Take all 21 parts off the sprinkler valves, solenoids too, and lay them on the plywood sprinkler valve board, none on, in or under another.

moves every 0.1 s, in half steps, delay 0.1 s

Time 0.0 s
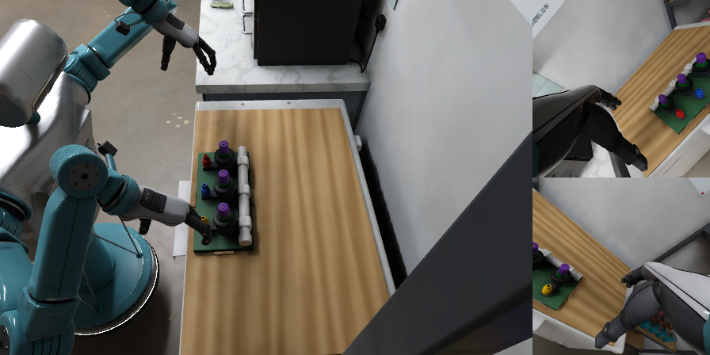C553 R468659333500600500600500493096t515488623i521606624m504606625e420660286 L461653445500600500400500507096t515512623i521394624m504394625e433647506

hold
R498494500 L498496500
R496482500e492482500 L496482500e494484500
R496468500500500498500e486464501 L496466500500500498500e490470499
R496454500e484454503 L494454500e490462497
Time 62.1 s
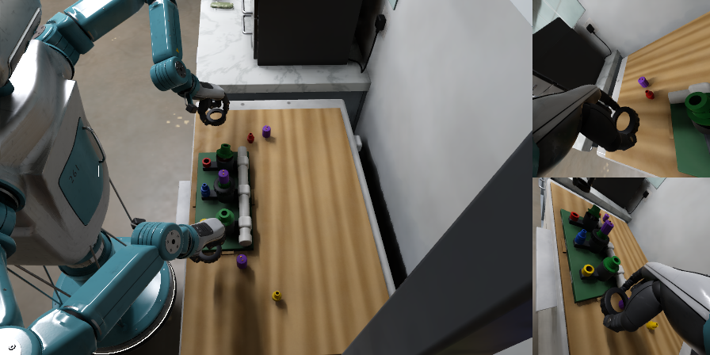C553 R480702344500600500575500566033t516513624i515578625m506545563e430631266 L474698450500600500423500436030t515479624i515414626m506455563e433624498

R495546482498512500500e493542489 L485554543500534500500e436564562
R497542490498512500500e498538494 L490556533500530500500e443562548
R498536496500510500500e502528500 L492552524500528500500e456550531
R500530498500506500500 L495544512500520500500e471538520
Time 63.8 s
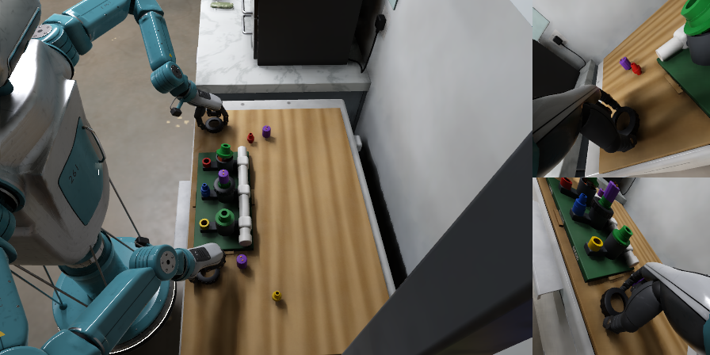C553 R478718339500600500583500556037t515511624i515581626m506545563e429642264 L470718461500600500405500468033t515481624i516411626m506455563e417642514

R500486500t500491500i500510500m500499505 L500482500t501518501i500489500m500501505
R500472500t500487500i500514500m500498507 L500468502498502500500t501523501i500486498m500500506
R500462502t500487500i500514500m500499507 L500454500496506500500m500500506
R502450506m500500506 L505438492490514499500i499497499m500500506
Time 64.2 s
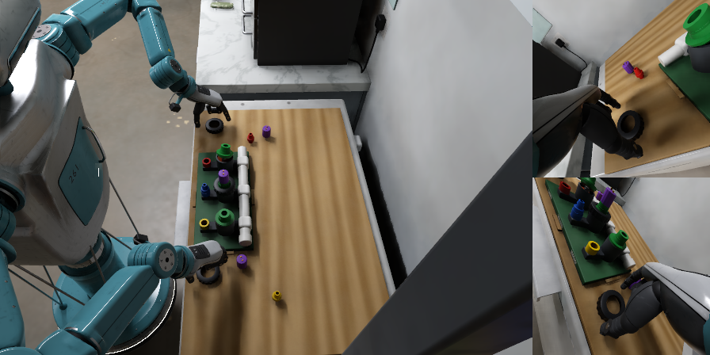C553 R478714339500600500583500556054t515500625i515594626m506543568e428641263 L470713461500600499405500469060t515502625i516398625m506456568e415640515

R503440512m500501504 L509430483484522499500t500502499i500501500m500501505
R506432524502500500500 L518430469482528499500i500503501e471476512
R511430539502500498500m500500501 L525434458480530499500i500503501m500500502e492476501
R515436553m500500501 L530444448480530499500e508480497
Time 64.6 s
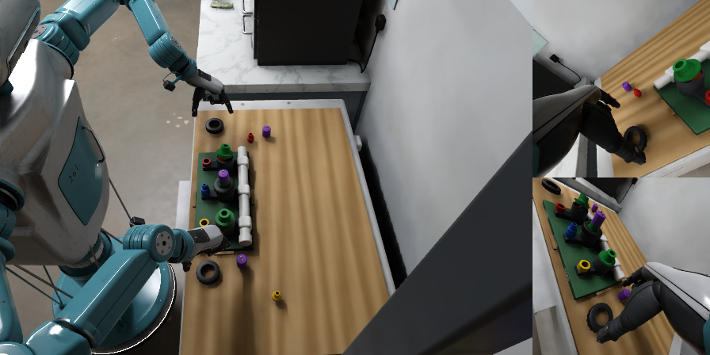C553 R479700343501600501583499556063t515493624i515600625m506544573e428636264 L473698455500599488401498486063t515506624i516398625m506457573e408636517

R518446561 L532454440480528499500e521482491
R518458565 L534462434480528499500e531482482
R518470563 L535472432480528499500e537482480
R516482557502500498500 L532484434480526497500
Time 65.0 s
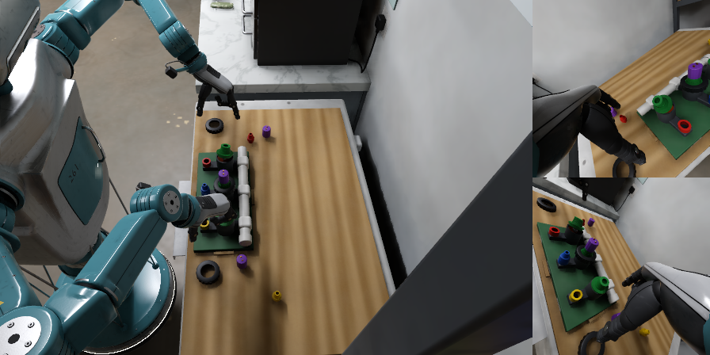C553 R483690356501600500583499556063t515493624i515600625m506544574e438628272 L480689441496597474400498508063t515506624i515400625m506456574e413632515

R515490553 L528492438482524497500
R511504545 L522502447484520499500
R510514535e526498534 L517512455488516499500
R507520520 L510520469490512499500
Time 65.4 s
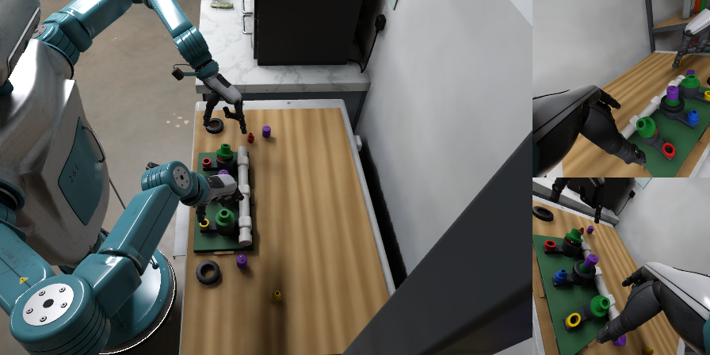C553 R486689367501600501583498556063t515493624i515600625m506544574e446626282 L485688428491593464403500524063t515506624i515400625m506456574e421631510

R503522508 L503522478492510497500
R500518502500500498500 L499518488
R498512500 L498514494
R500506500
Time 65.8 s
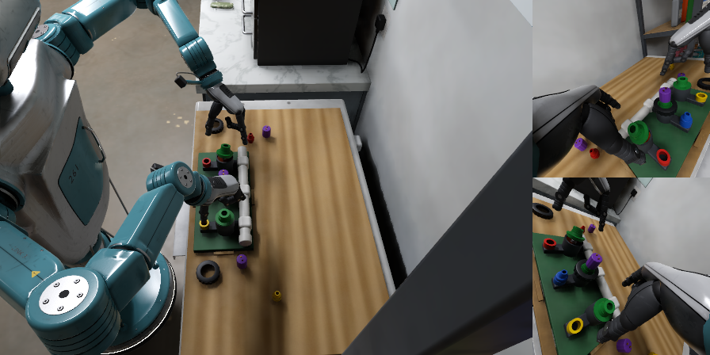C553 R487693369502600501583498556063t515493624i515600625m506544574e448627285 L486692424490591461405503530063t515506624i515400625m506456574e425633508

hold
R500500500
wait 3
R500502500t500506500i500497500 L500502500t500494500i500506500
R500504500t500511500i500491500 L500504498t500488500i500511500
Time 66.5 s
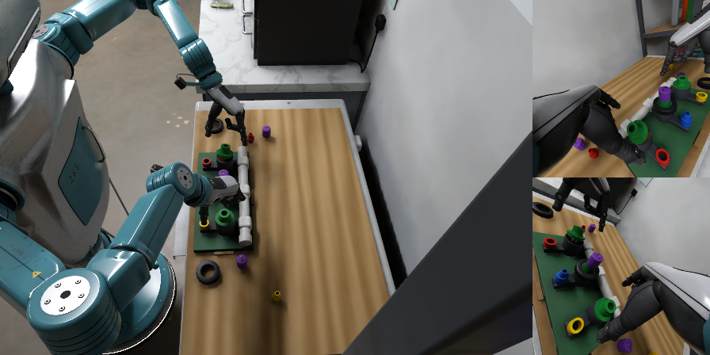C553 R487693369502600501583497556063t515494624i515600626m506544574e448628285 L485692424490591460405503530063t515506624i515400625m506456574e425634508

R500506500t500511500i500490500 L498504498t500488500i500511500
R500506500t500511500i500490500 Lt500489500i500511500
R500504500t500511500i500490500 L500504500t500488500i500511500
R500504500t500511500i500490500 L500504498t500488500i500511500
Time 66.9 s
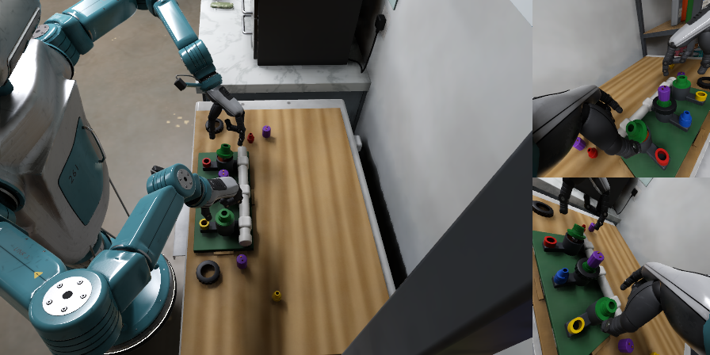C553 R487694369502600501583497556043t515508625i515587626m506544574e448628285 L485693423490591461405503530041t515491624i516415626m506456574e425634508

R500506500t500510500i500490500 L500504498t500490500i500511500
R500506500t500499500i500497500 L500504498t500499500i500503500
R500508500t500503499i500495499m500500499 L498508498i500502500
R500514500t500499500m500500501 L498512496498502502500t500497500i500502500
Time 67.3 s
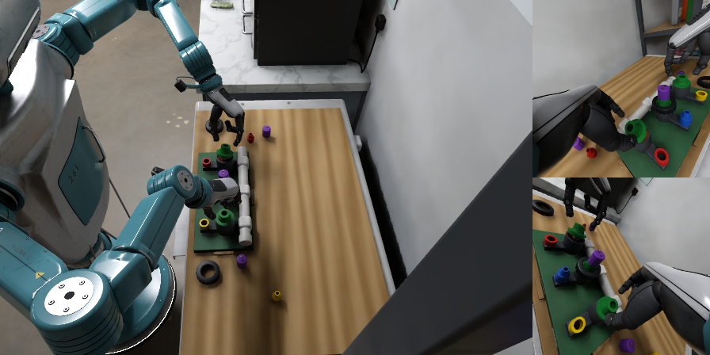C553 R487696369502600501583497556030t515515625i515578626m506544574e449629285 L485694423490591460405503530027t515482625i516425626m506456574e426635508

R500518500t500504500i500495500m500500501 L499518492t500496499i500506499m500500499
R500520500t500504500 L499520492498502500500t500498500i500502500m500501500
R500516500t500503500m500500499 L498514494498502500500t500498500i500503500m500501500
R500510500t501508499i501493499m500500498 L498510496i499499500m500500501
